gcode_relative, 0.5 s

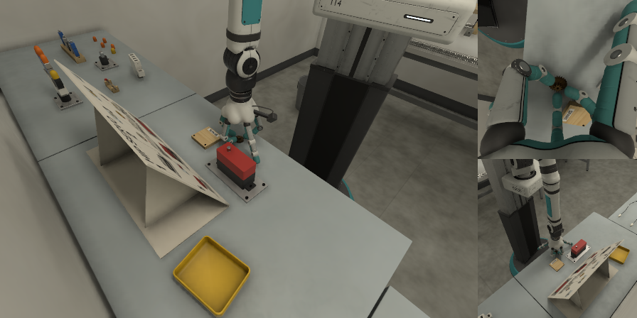R 393 -168 827, 0 0 -100, 68 -73 0, 25, tips 0 -20 133, 112 -36 130, 12 16 133, -12 16 132, -113 -36 129. Base. Camera 862 157 1334, -57 -39 -73, -59 81 3

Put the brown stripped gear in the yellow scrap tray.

G91 G1 X0.2 Y-0.1 Z-0.4 A0.0 B0.0 C0.0 S13.6
M100 (thumb) 0.0 6.2 0.1
M100 (middle) -2.8 -4.5 0.1
M100 (ring) 3.2 -4.7 -0.2
